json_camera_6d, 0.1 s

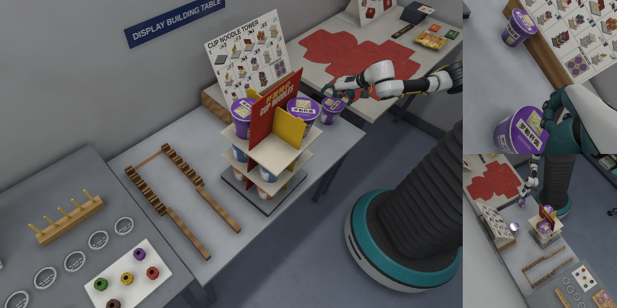R 459 -230 1192, 10 48 87, -86 -41 32, 61, tips 12 5 124, 19 35 73, 4 125 121, -10 40 66, -21 39 59. Base. Camera 975, 0 -60 -80
{"arm": {"position": [0.459, -0.230, 1.192], "rotation": [-0.508, 0.776, -0.373, -0.856, -0.406, 0.320], "gripper": 0.061, "thumb": [0.012, 0.005, 0.124], "index": [0.019, 0.035, 0.073], "middle": [0.004, 0.125, 0.121], "ring": [-0.010, 0.040, 0.066], "little": [-0.021, 0.039, 0.059]}, "base": [0.000, 0.000, 0.000]}

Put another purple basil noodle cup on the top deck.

{"arm": {"position": [0.469, -0.233, 1.214], "rotation": [-0.530, 0.771, -0.352, -0.842, -0.429, 0.327], "gripper": 0.061, "thumb": [0.012, 0.004, 0.124], "index": [0.019, 0.035, 0.072], "middle": [0.004, 0.125, 0.121], "ring": [-0.010, 0.040, 0.065], "little": [-0.021, 0.039, 0.059]}, "base": [0.000, 0.000, 0.000]}
